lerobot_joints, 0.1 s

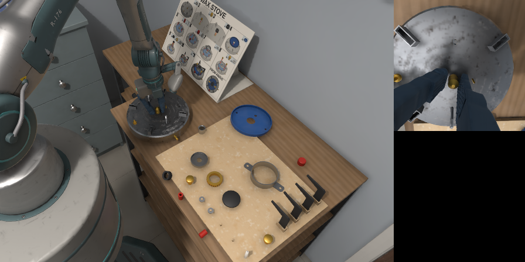R joints -23 63 107 -19 8 155, 498 189 62, 7 -2 -100, 92 -39 7, 21. Torso joints 395. Camera 70 -460 893, 43 45 -78, 72 -69 -1
{"j1.pos": -23.2, "j2.pos": 62.6, "j3.pos": 106.7, "j4.pos": -19.2, "j5.pos": 7.7, "j6.pos": 154.9, "grip.pos": 24, "t1.pos": 394.6}

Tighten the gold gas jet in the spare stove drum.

{"j1.pos": -22.9, "j2.pos": 62.5, "j3.pos": 106.2, "j4.pos": -11.6, "j5.pos": 8.8, "j6.pos": 142.2, "grip.pos": 24, "t1.pos": 394.6}
